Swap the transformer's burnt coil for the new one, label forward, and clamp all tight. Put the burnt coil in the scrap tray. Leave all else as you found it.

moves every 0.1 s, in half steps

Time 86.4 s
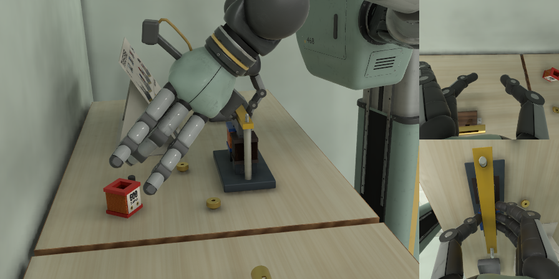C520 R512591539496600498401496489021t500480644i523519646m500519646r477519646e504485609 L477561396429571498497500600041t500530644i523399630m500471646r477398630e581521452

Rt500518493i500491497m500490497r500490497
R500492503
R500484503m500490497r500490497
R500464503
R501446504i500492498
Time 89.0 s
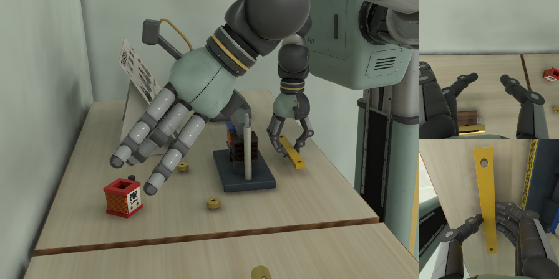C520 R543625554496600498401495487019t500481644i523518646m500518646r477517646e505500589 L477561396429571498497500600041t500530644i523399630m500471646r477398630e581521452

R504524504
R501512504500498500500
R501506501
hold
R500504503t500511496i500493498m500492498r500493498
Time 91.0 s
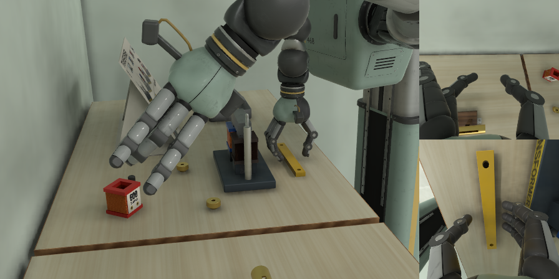C520 R544624554496600497401496486055t500458645i523531646m500530646r477531646e505500590 L477561396429571498497500600041t500530644i523399630m500471646r477398630e581521452

R482416495492502500500t500505499
R472400493487502498500t500506499
R467392490485500498500e489440599
R464388487482500498500e493444603
R463392485482502498500t500501500e491458602
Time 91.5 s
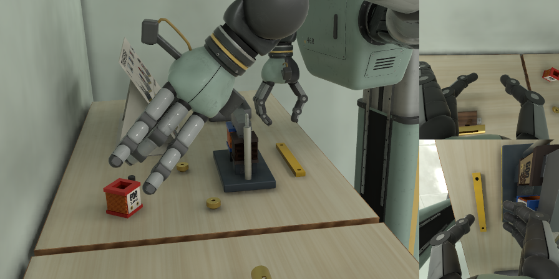C520 R536598551498599485401496487053t500464644i523533646m500534646r477534646e502485613 L477561396429571498497500600041t500530644i523399630m500471646r477398630e581521452

R457400482482502498500e490472594
R446420476482500498500e487490579
R434442471482500498500e482504561
R428468470485502498500e477516540
R431486471487502498500e475522523
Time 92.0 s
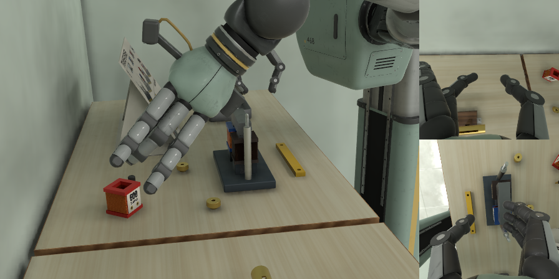C520 R522579544500595470401496489053t500464644i523533646m500534646r477534646e498483633 L477561396429571498497500600041t500530644i523399630m500471646r477398630e581521452

R446496476490500498500e481520512
R468500485493500498500
R486500496
R496498501
R500498503499500501500
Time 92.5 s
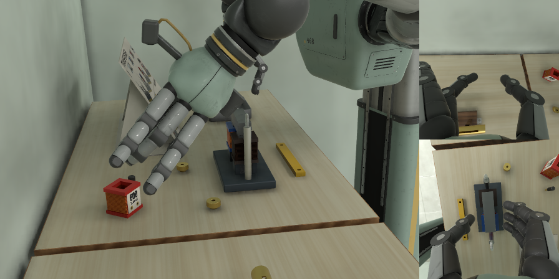C520 R512579539501593464401497489053t500464644i523533646m500534646r477534646e495486635 L477561396429571498497500600041t500530644i523399630m500471646r477398630e581521452

hold
hold
R503514503
R503530503
R503550503
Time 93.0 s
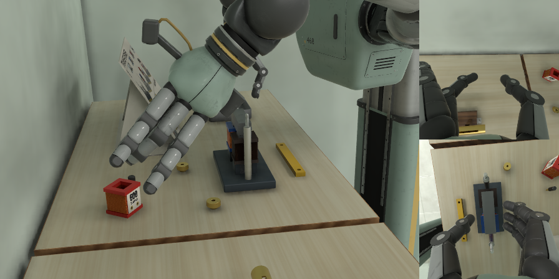C520 R512582539501593464401497489053t500464644i523533646m500534646r477534646e494487634 L477561396429571498497500600041t500530644i523399630m500471646r477398630e581521452

R501560504
R503556503
R503544503
R503528503
R501516504t500501500i500499500m500499500r500499500
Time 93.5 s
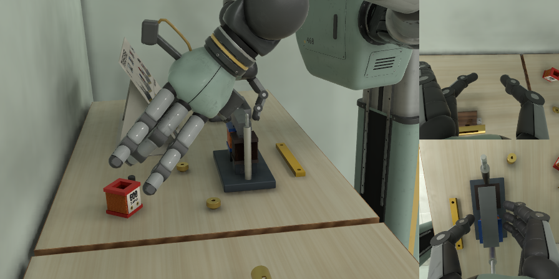C520 R512595539501593464401497489053t500464644i523533646m500534646r477534646e490494629 L477561396429571498497500600041t500530644i523399630m500471646r477398630e581521452

R501504504500502500500t500505500i500495500m500495500r500495500
Rt500508500i500492500m500492500r500492500
R501498501t500511500i500489500m500489500r500489500
Rt500511500i500488500m500488500r500489500
Rt500511500i500494500m500490500r500490500
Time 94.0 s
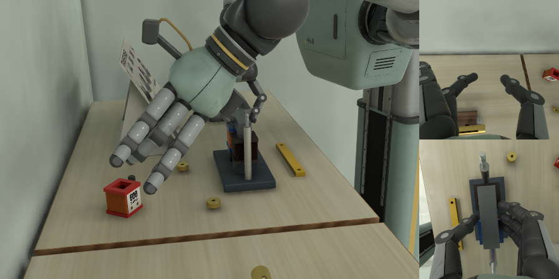C520 R512596539500593464401497490033t500473645i523523647m500524646r477523646e489494629 L477561396429571498497500600041t500530644i523399630m500471646r477398630e581521452

Rt500504500i500495500m500496500r500496500
Rt500499500i500499500m500499500r500501500
R503498503t500511496i500493498m500494498r500495498
R503494503t500523491i500488496m500488496r500488496
R503486503t500530486i500483494m500483494r500483494
R501466501
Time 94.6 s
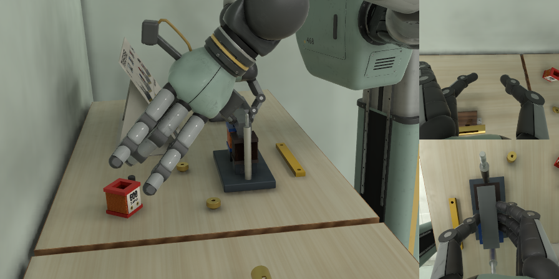C520 R512596539501594465401497490025t500478644i523520647m500520647r477521646e490494629 L477561396429571498497500600041t500530644i523399630m500471646r477398630e581521452

R500444503t500529486i500482494m500482494r500483494e517470519
R501422504
R501414504
R500430503
R501452501
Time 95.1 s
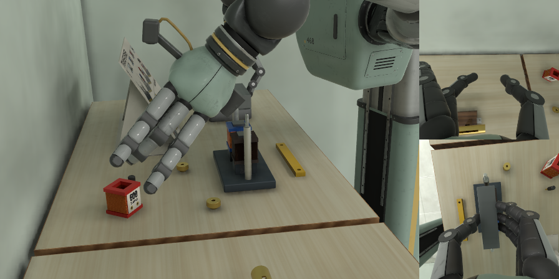C520 R512579539500593464401497490024t500478644i523519647m500520647r477520646e495486635 L477560396429571498497500600041t500530644i523399630m500471646r477398630e581521452

R500474503
hold
hold
hold
R497504497499502501500
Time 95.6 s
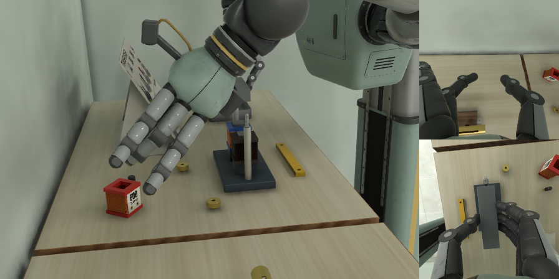C520 R512576539500593464401497490024t500478644i523519647m500520647r477520646e496485636 L477561396429571498497500600041t500530644i523399630m500471646r477398630e581521452

R488514489499506501500
R473532479500512500500
R461546468500518500500
R450560459500524500500
R445568453500528500500e484542431
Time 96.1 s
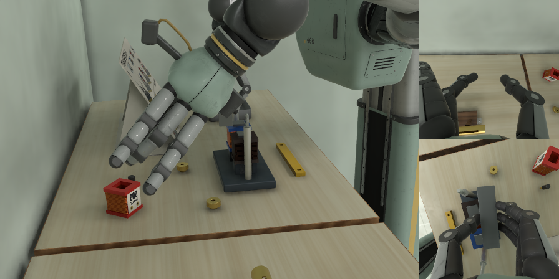C520 R501589530495594465400497506024t500478644i523519647m500520647r477520646e492491626 L477561396429571498497500600041t500530644i523399630m500471646r477398630e581521452

R443572451499528501500e487548428
R442572450499528501500e488554430
R443572451499528501500e491560430
R445568453499526501500e495562435
R449568457499524501500e498564438
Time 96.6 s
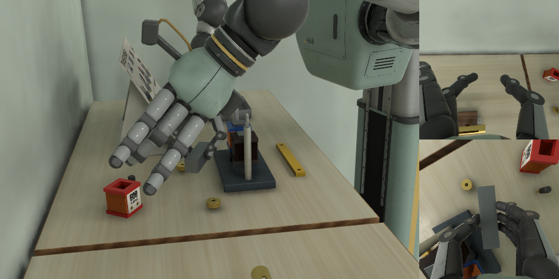C520 R487609517487594467404497529024t500478644i523519647m500520647r477520646e489506608 L477561396429571498497500600041t500530644i523399630m500471646r477398630e581521452

R457562464499522501500e500560446
R472552477499516501500e501552456
R484542488499508501500e500542470
R495528497499504501500e501524483
R501514501
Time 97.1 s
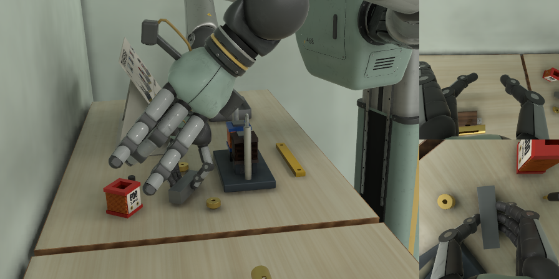C520 R479624511483593469409496540024t500478644i523519647m500520647r477520646e489518599 L477561396429571498497500600041t500530644i523399630m500471646r477398630e581521452

R503506503
R501502504
hold
R501498504t500522490i500487495m500487495r500487496
Rt500508498i500495499m500495499r500496499
R501498504499502499500t500499500i500501500m500501500r500501500
hold
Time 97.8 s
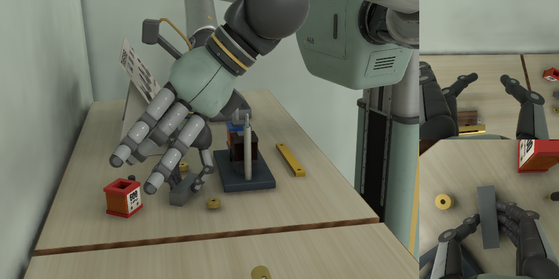C520 R479625511482593468409496540025t500477645i523520647m500520647r477521646e489519598 L477561396429571498497500600041t500530644i523399630m500471646r477398630e581521452

R503500503500498500500i500501500m500501500r500501500
Rt500500499i500501500m500501500r500501500
Rt500498500i500503500m500503500r500503500
Rt500493500i500509500m500508500r500507500
Rt500488500i500511499m500510499r500509500
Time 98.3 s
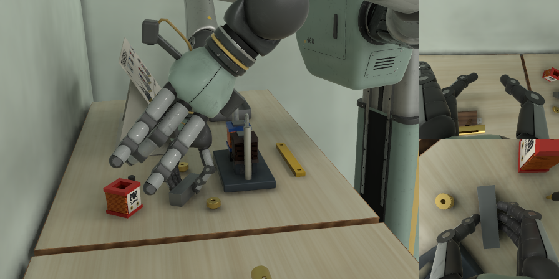C520 R479625511483593468408497540033t500474645i523524647m500524647r477525647e489519598 L477561396429571498497500600041t500530644i523399630m500471646r477398630e581521452

Ri500510499m500510499r500509500
Rt500493500m500506500
Ri500503500
R500496503
R500490503r500501500
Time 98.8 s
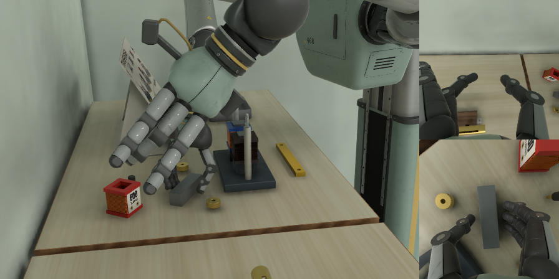C520 R479625511483593468408497540052t500465645i523534646m500534647r477533647e489519598 L477561396429571498497500600041t500530644i523399630m500471646r477398630e581521452

R500482503
R503470503
R504456507500498500500t500498500i500502500m500502500r500502500
R508440517500494500500t500495500i500505500m500505500r500506500
R510430529500490500500t500491500i500509500m500509500r500509500
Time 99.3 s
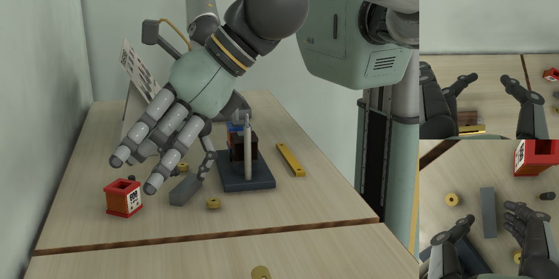C520 R479618512483593468408497539053t500464645i523535646m500534647r477534647e489512602 L477561396429571498497500600041t500530644i523399630m500471646r477398630e581521452

R516424545497486500500t500489500i500511500m500511500r500511500
R521420556496480498500t500491500i500509500m500509500r500509500
R526420568496476498500t500494500
R532426568496474498500
R543436563496472498500
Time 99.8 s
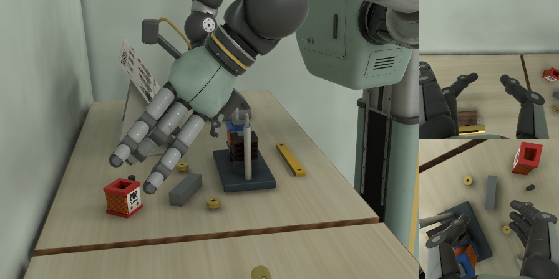C520 R486596527490592462402498521076t500453645i523546647m500546647r477547647e488498623 L477560396429571498497500600041t500530644i523399630m500471646r477398630e581521452

R559450554496472498500
R575472533494474500500e508480539
R584486510494474500500e508486509
R581494492494476500500
R572498481494482500500
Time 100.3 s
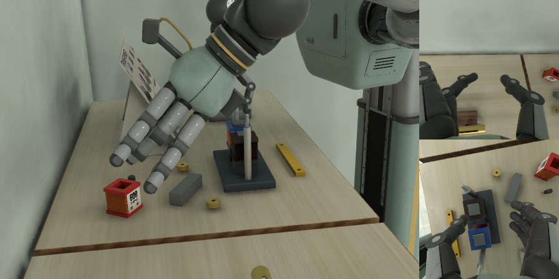C520 R505588533500590456400498496077t500452645i523547647m500547647r477547647e490493632 L477560396429571498497500600041t500530644i523399630m500471646r477398630e581521452

R552500483497488500500
R533498489499490499500
R516496494
R506498500
hold
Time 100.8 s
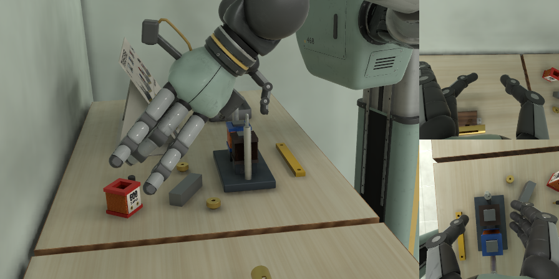C520 R513588529503589455401498489077t500452645i523547647m500547647r477547647e490493628 L477561396429571498497500600041t500530644i523399630m500471646r477398630e581521452

hold
R500514503
R500532503
R500552503
R501562504
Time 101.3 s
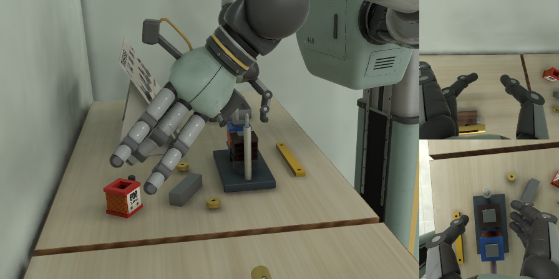C520 R513595529503589455401498489077t500452645i523547647m500547647r477547647e488497626 L477561396429571498497500600041t500530644i523399630m500471646r477398630e581521452

R501562504
R503552503e488530478
R503534503e494518484
R501516501499502501500t500502500i500498500m500499500r500498500
R501506501t500506500i500495500m500495500r500495500
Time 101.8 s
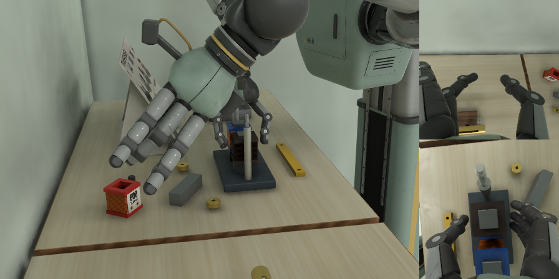C520 R513607529503589455401498490077t500452645i523547647m500547647r477547647e486503621 L477561396429571498497500600041t500530644i523399630m500471646r477398630e581521452

Rt500509500i500491500m500492500r500492500
R501498504t500511500i500489500m500489500r500489500
Rt500512500i500488500m500489500r500488500
Rt500511500i500489500m500488500r500488500
Rt500506499i500497499m500497499r500497499
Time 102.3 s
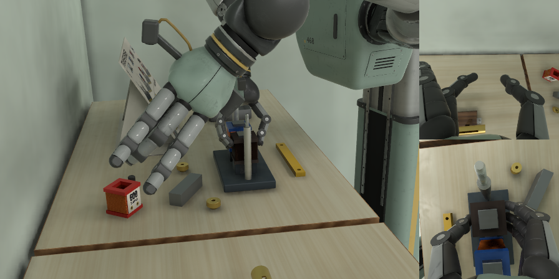C520 R513607529503589455401498490052t500464645i523534647m500533647r477533647e486503621 L477561396429571498497500600041t500530644i523399630m500471646r477398630e581521452

Rt500514497i500494499m500495499r500496499
Rt500524493i500488497m500491497r500491497
R501492501t500525492i500486497m500489497r500489497
R500482503t500527492i500483497m500486497r500485497
R500464503m500486497
R500448503
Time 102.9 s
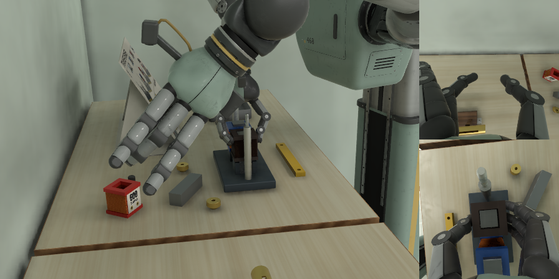C520 R513604529503589455401498490048t500466644i523533646m500532646r477532646e486501622 L477561396429571498497500600041t500530644i523399630m500471646r477398630e581521452

R500436503
R500432503
R500430503
R500434503
R500432503e522468518
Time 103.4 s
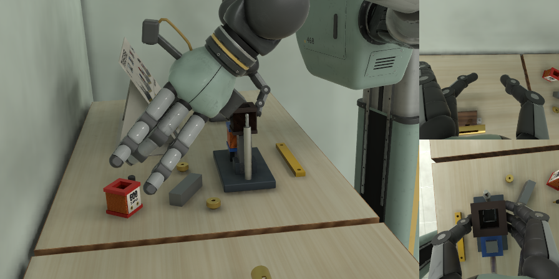C520 R513587529503589455401498490048t500466644i523533647m500531646r477532646e490493629 L477561396429571498497500600041t500530644i523399630m500471646r477398630e581521452

R501434504e522468518
R501434501e519472515
R501436501e516476515
R503450503e513484512
R501462504e509490508
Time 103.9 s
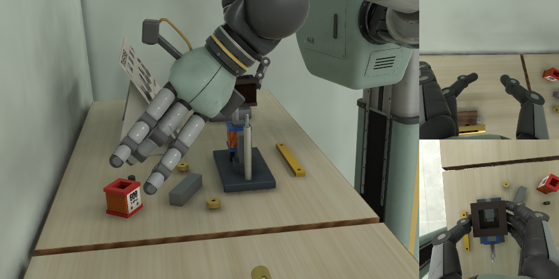C520 R513572529503589455401498490048t500466644i523533647m500531646r477532646e495485634 L477561396429571498497500600041t500530644i523399630m500471646r477398630e581521452

R500480503e504494502
R500490503
hold
hold
B499500499
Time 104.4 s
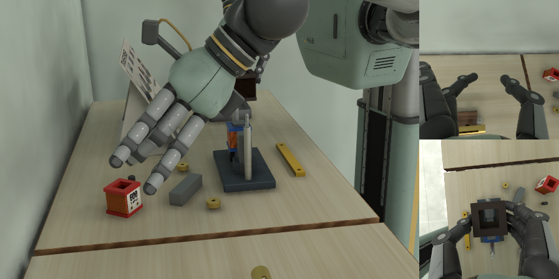C520 R513570529503589455401498490048t500466644i523533647m500531646r477532646e496484634 L477561396429571498497500600041t500530644i523399630m500471646r477398630e581521452

B493499495
B480498486
R507494507 B465497476
B453496467
B446495462
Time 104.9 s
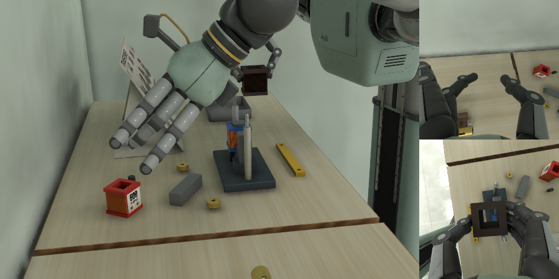C520 R520570541500589455400498496048t500466644i523533647m500531646r477532646e511484647 L476561410429571503504500600041t500530644i523399630m500471646r477398630e585521459

B440495458
B440495458
B443496459
B451496465
B461497472
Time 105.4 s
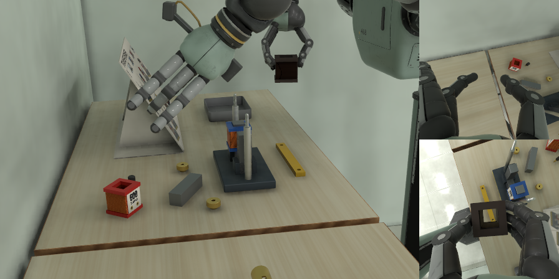C520 R542569567493589455401498512048t500466644i523533647m500531646r477532646e547484672 L479560444430571513519500598041t500530644i523399630m500471646r477398630e591521476

B473498480
B488499491
hold
hold
hold
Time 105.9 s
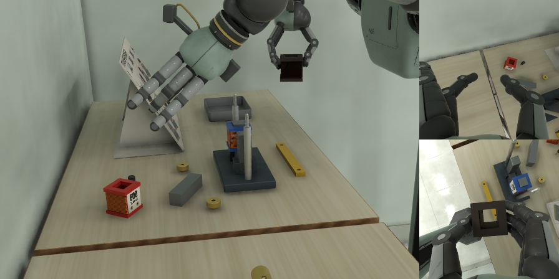C520 R546570571492589455401498515048t500466644i523533647m500531646r477532646e556485677 L478562451431571516522500598041t500530644i523399630m500471646r477398630e593521481

hold
hold
hold
hold
hold
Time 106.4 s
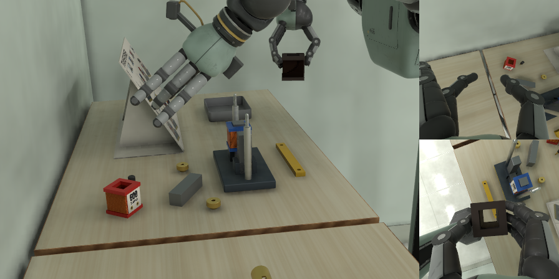C520 R547570572491589455401498515048t500466644i523533647m500531646r477532646e557484678 L480560452431571516522500598041t500530644i523399630m500471646r477398630e594521480

hold
R498500515500504500500
R494504532500512500500
R483514556500522500500
R473522575500528500500
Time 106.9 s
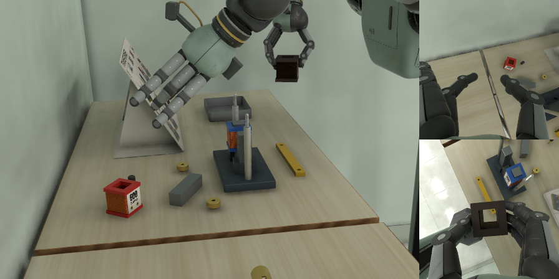C520 R544572578488589456403498524048t500466644i523533647m500531646r477532646e557485683 L479561451431571516522500598041t500530644i523399630m500471646r477398630e594521480

R464530591500536500500
R459534601500542500500e506516564
R457534605501542501500e511518563
R457532605501542501500e511522563
R459534607500544500500e512524559
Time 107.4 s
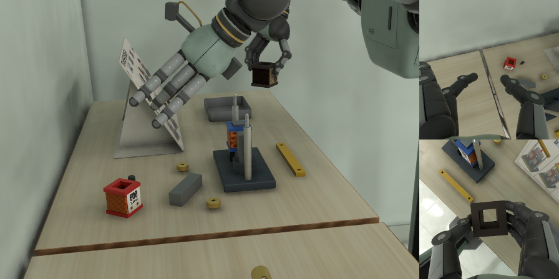C520 R531582607471589465420498560048t500466644i523533647m500531646r477532646e558491700 L479561452431571516522500598041t500530644i523399630m500471646r477398630e594521480

R459534604500544500500e511526557
R457534605501542501500e511530554
R457534605501542501500i500483496m500487498e513530550
R459534604500542500500e510540550
R457534605500544500500e505556554
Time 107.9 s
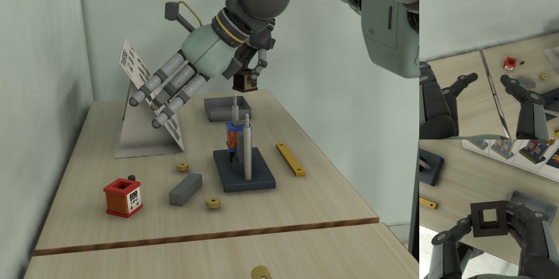C520 R520592632461589477447498584048t500466644i523533647m500532646r477532646e562499716 L479561452431571516522500598041t500530644i523399630m500471646r477398630e593521480

R454536605500544500500e505564554
R456534601501542501500e506564548
R461530594501538501500e509546535
R467526583501534501500
R477516558501524501500
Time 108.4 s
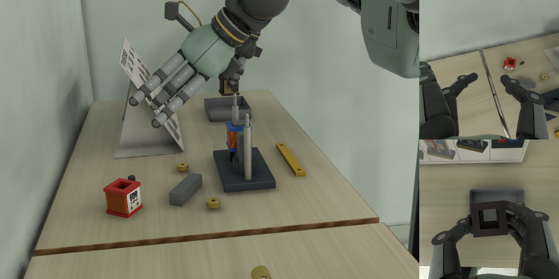C520 R507602660455589494483498599048t500466644i523533647m500532646r477532646e565513729 L479561452431571515522500598041t500530644i523399630m500471646r477398630e593521480

R487508536500516500500
R495500515500508500500
R500496506
hold
R503496500
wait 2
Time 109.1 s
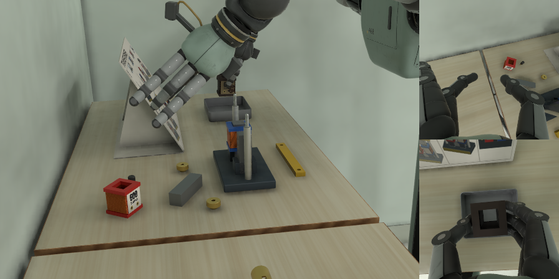C520 R506603663455589496488498599048t500466644i523533647m500532646r477532646e566515730 L479561452431571515522500598041t500530644i523399630m500471646r477398630e594521480

hold
R503496500
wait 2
R501504501
R500516503e490518498
R497534503e486536502
R498548504e486538502
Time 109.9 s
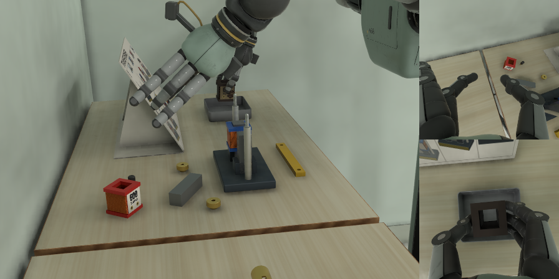C520 R505609663455589496488498599048t500466644i523533647m500532646r477532646e564519730 L479561452431571515522500598041t500530644i523399630m500471646r477398630e594521480

R498550504e486528496
R503544503e488522495
R504534502e490518495
R504522502
R503512500
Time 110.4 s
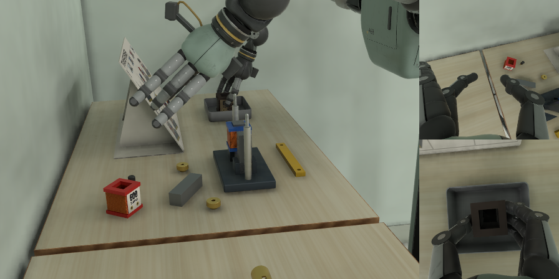C520 R505619664455589496488498599048t500466644i523533647m500532646r477532646e562525730 L479561452431571515522500598041t500530644i523399630m500471646r477398630e594521480

R503506500e496516501
Re496516501
R503506503t500521495i500487497m500490499r500489499
R503506503500502500500t500507499i500495499m500497500r500496500
Rt500499500i500501500m500501500r500501500
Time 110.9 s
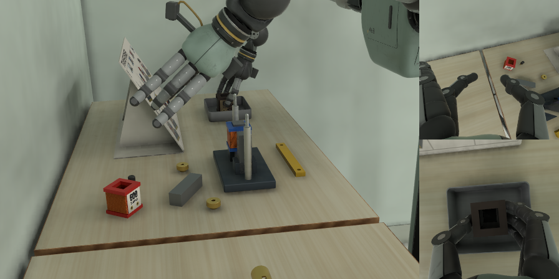C520 R505619664455589496488499599048t500466644i523533647m500532647r477532646e562527731 L479561452431571516522500598041t500530644i523399630m500471646r477398630e594521480

hold
Rt500499500i500501500m500501500
R504504502501498501500i500501500r500501500
Rt500497500i500503500m500503500r500503500
R503500503500500500500t500493500i500506500m500508500r500507500
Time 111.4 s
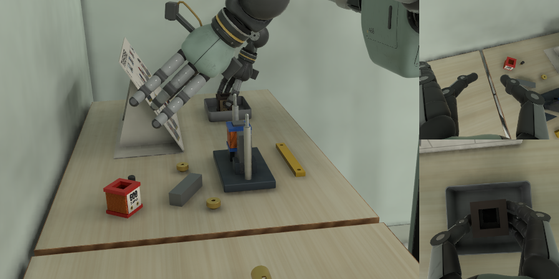C520 R505620664454589496488498599054t500463644i523536647m500535647r477535646e561527730 L479561452431571516522500598041t500530644i523399630m500471646r477398630e594521480

Rt500489500i500509500m500511500r500510500
R501498501t500489500i500510500m500511500r500511500
hold
Rr500504500
hold
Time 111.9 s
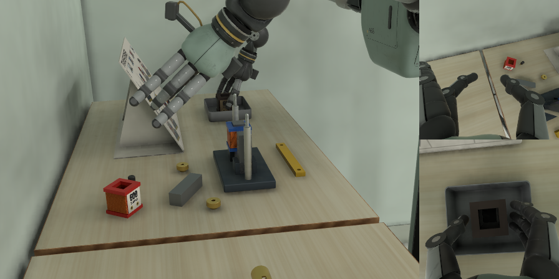C520 R505620664455589496488498599077t500452644i523546647m500547647r477547646e561527730 L479561452431571516522500598041t500530644i523399630m500471646r477398630e594521480

R501490501
R501480501
R501466501
R501454499
R498442486500496500500e499466487
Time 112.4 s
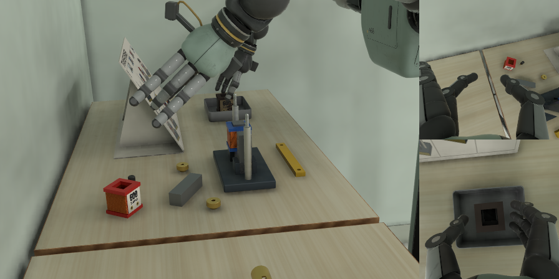C520 R505614664454589496488498599078t500452644i523547647m500547647r477547646e563524731 L479561452431571516522500598041t500530644i523399630m500471646r477398630e594521480

R493438468501492499500
R486436445501488499500
R482440425500484497500
R478442410500480497500
R475444399500478497500
